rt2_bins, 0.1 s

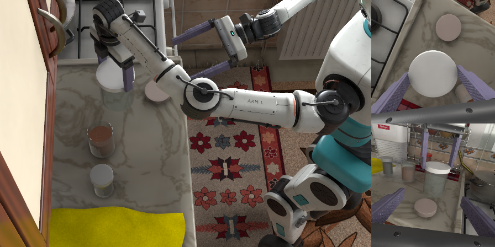R 475 264 1040, 46 85 -26, 88 -47 0, 128. L 578 437 1056, 0 0 -100, -99 14 0, 105. Camera -156 1067 2478, 30 -39 -87, -75 -66 4

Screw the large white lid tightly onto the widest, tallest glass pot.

0 128 128 128 128 128 128 0 128 128 128 128 128 128 66
